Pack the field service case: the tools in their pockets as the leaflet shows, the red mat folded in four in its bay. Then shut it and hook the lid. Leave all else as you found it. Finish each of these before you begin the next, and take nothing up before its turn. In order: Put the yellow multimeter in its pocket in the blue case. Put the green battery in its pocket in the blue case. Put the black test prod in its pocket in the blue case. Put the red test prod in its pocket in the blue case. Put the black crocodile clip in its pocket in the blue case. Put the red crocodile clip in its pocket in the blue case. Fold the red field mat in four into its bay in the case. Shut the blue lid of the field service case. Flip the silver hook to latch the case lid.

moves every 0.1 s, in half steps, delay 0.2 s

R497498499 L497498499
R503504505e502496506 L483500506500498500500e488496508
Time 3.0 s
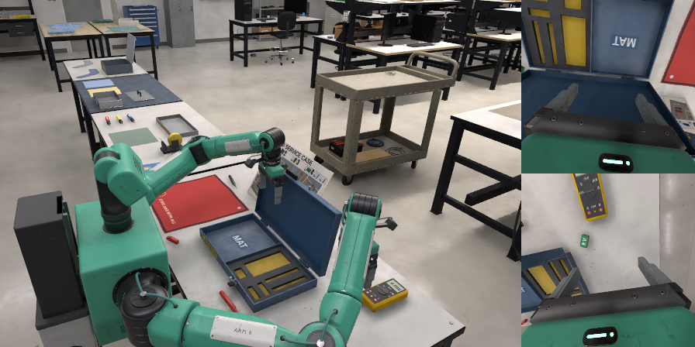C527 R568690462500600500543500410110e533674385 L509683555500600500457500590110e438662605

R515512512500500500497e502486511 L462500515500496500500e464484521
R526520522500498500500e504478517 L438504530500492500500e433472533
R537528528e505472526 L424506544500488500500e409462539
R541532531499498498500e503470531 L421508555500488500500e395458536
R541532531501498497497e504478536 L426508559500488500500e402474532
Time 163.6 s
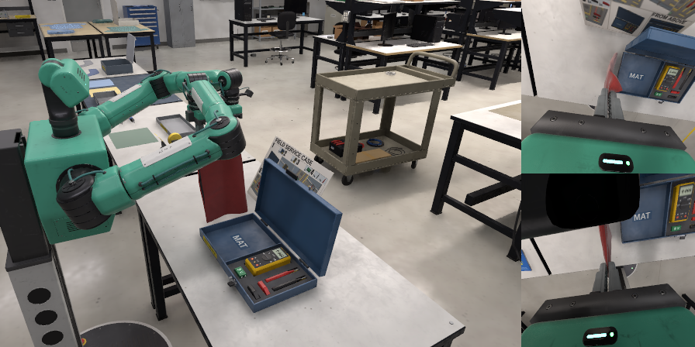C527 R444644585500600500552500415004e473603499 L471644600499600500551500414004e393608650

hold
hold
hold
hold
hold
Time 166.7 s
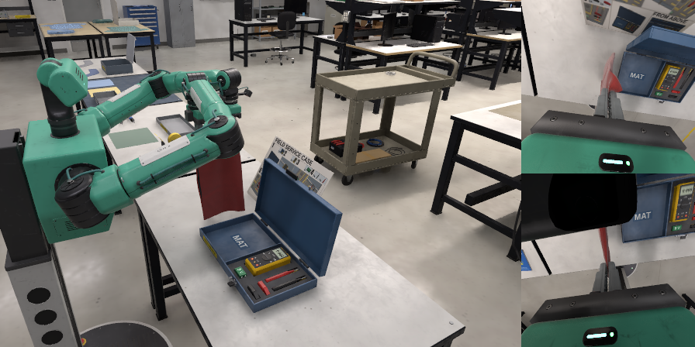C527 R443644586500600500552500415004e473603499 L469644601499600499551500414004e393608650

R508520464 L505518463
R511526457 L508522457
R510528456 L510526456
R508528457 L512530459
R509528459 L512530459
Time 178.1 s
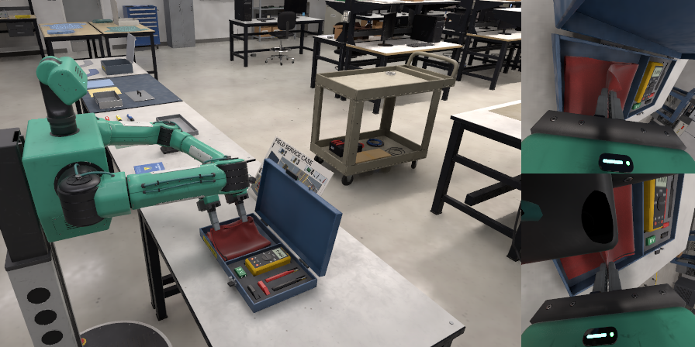C527 R460721552531580449541440431004e477636504 L485721566530580448540440431003e394663649

R491520508493500497500 L491520508492500495500
R492514505496500498500 L494514506
L497506502499500498500
R499500498 L499502498499500498500
hold
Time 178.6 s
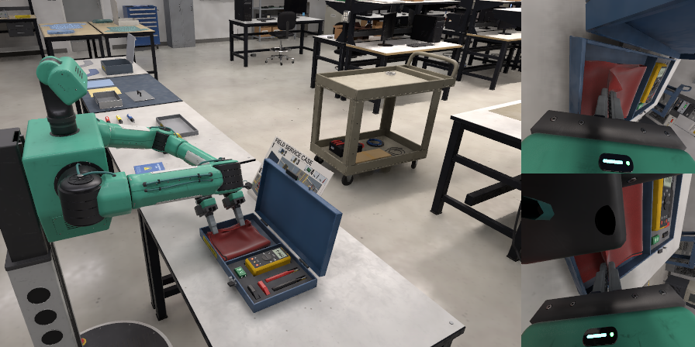C527 R458728556535574443539433436004e473642513 L483728570533575442538433436003e388669651

hold
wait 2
R500498496 L500496496
hold
R500500496 L500498496
hold
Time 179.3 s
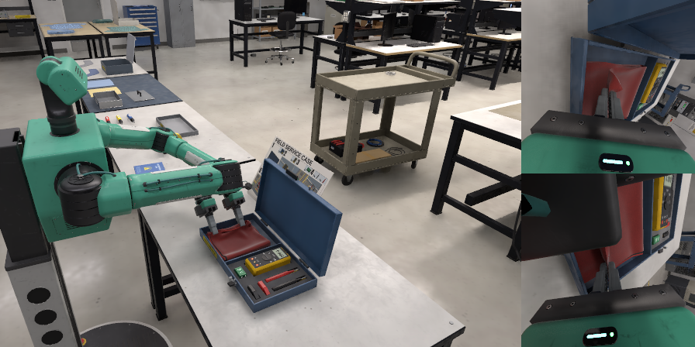C527 R458728556535574443538433436004e473642513 L483728570534574442538433436003e387670651

hold
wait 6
R501498502 L500498504
R502498503 L503500512
L502500511
R500500500
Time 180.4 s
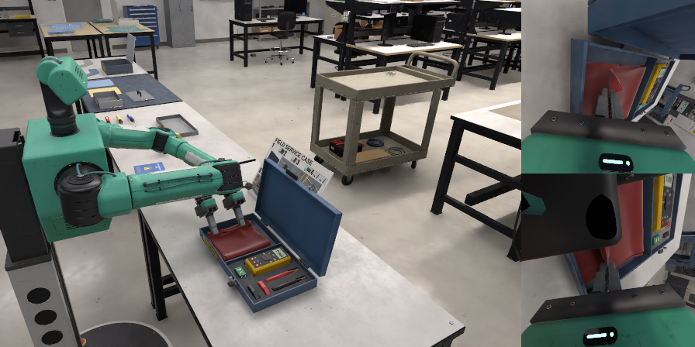C527 R458728556535574443539433436004e472642513 L484728571534574442538433436003e387670651

hold
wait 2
R499498498500500500520 L499496498500500500521
R499496498
hold
L497498499
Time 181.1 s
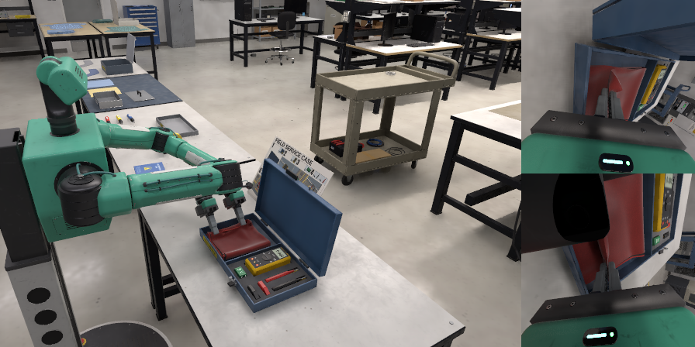C527 R459728556535574443539433436006e472642513 L484728572534574442538433436003e387670651

R499496498 L497496499
R499494498 L499494498
R497492499 L499490498
R497490499e495486510 L497488499
R497490499 L497490499
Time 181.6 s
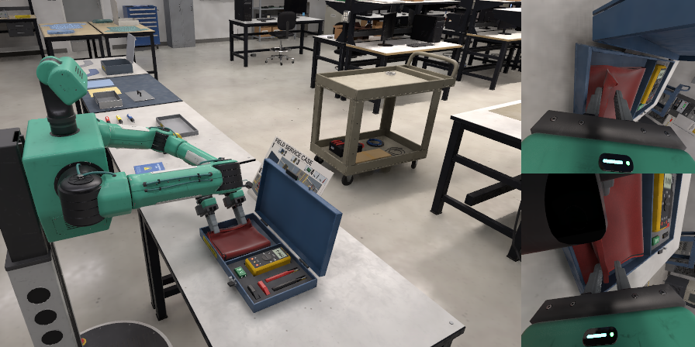C527 R459728556535574443539433436024e472642513 L484728572534574442538433437024e387670651

L497494499
hold
R499498498
hold
R497496499 L497496499
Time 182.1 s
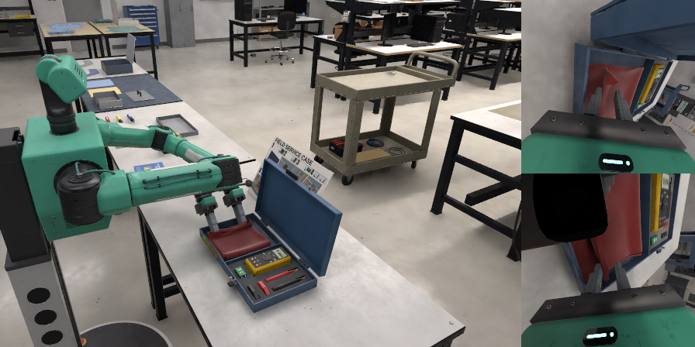C527 R458726557535574443539433436024e472639514 L484726573534574442538433437024e386668652

R494490506 L493488507
R488480515 L486480516
R483470518e488474522 L486470519
R482466516503500501500e488456522 L487464518504500502500
R488466510510500505500 L492464505512500507500
R496470500519500511500 L496470498519500511500
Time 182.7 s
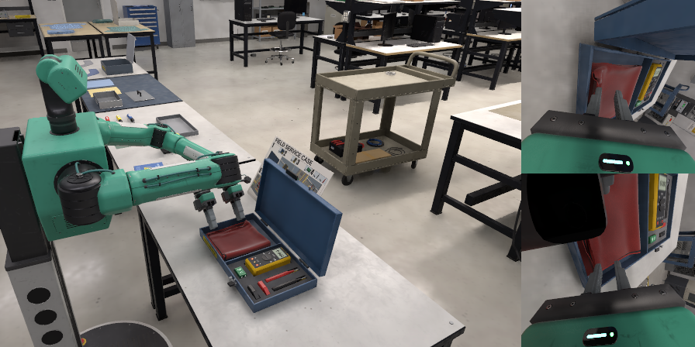C527 R456722560535574443538433436024e470636517 L482722576534574442538433437024e384666654

R503472493524500515500 L498474489523500514500
R502476492524500515497 L499478487525500513496
R500480493523500514500 L499480487525500513500
R499484491523500514495 L500484488523500514495
R502486489523500514500 L504486488523500514500
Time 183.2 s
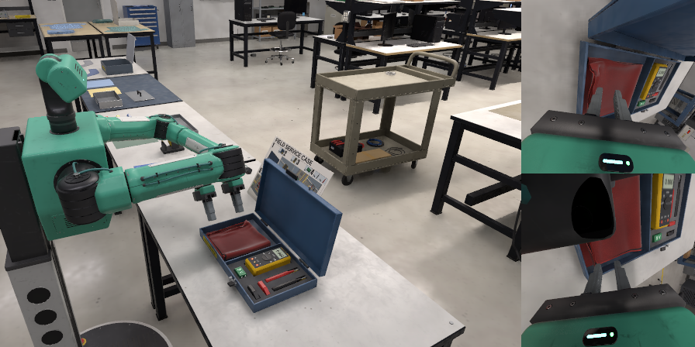C527 R455715561527586456545449427021e475628508 L481715576526585455544448427020e391655654

R506490487523500514495 L506488484524502515495
R510490482523500514500 L509488480524502515500
R509490477523500514497 L509490477523500514497
R511492476523500514500 L509490477525500513500
R512492478523500514494 L510490479525500513495
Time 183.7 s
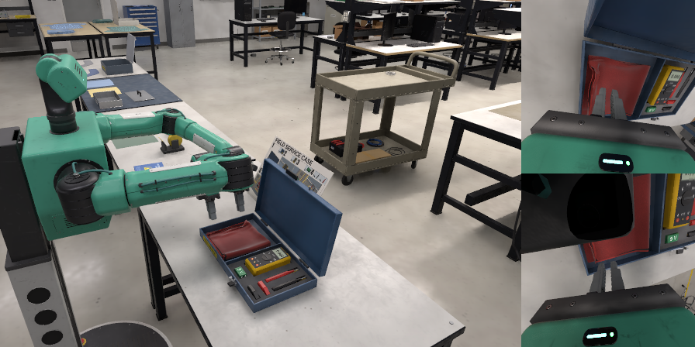C527 R456712558515596476550472418011e482627491 L482711572513596475549472417010e403646644

R510494479520500513500 L510494479522500512500
R510496482516500511500 L510498479518500510500
R507498486513500509500 L507498486514500507500
R506498487510500505500 L504496491508500505500
L500498496504500502500
